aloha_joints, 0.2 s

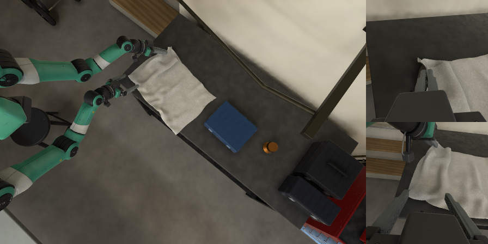R joints -60 28 70 -13 -51 17, 330 292 72, 52 56 -65, 73 -68 0, 80. L joints 34 28 64 22 -48 -10, 516 465 41, 73 16 -67, 42 -87 25, 3. Torso joints 328. Base. Camera 587 -144 1139, 0 19 -98, 100 -6 -1
[0.591, 0.489, 1.124, 0.376, -0.845, -0.170, 0.03, -1.051, 0.496, 1.226, -0.224, -0.886, 0.293, 1.00, 0.328, 0.000, 0.000, 0.000]

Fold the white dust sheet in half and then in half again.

[0.601, 0.502, 1.061, 0.394, -0.798, -0.197, 0.22, -1.051, 0.496, 1.226, -0.224, -0.887, 0.293, 1.00, 0.328, 0.000, 0.000, 0.000]
